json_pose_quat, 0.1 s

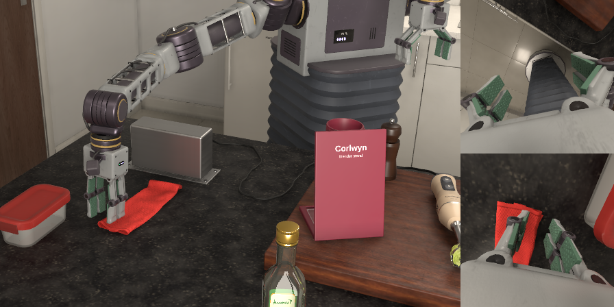R 492 -860 31, 5 -6 -100, -78 -63 0, 40. L 430 -7 270, 0 0 -100, 0 -100 0, 112. Camera 1790 -1124 761, -84 36 -41, 39 92 2
{"right": {"position": [0.492, -0.860, 0.031], "rotation": [0.018, 0.901, -0.431, 0.037], "gripper": 0.040}, "left": {"position": [0.430, -0.007, 0.270], "rotation": [0.001, -1.000, 0.000, 0.001], "gripper": 0.112}}

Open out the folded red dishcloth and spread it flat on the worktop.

{"right": {"position": [0.492, -0.860, 0.025]}, "left": {"rotation": [0.001, -1.000, 0.000, 0.000]}}
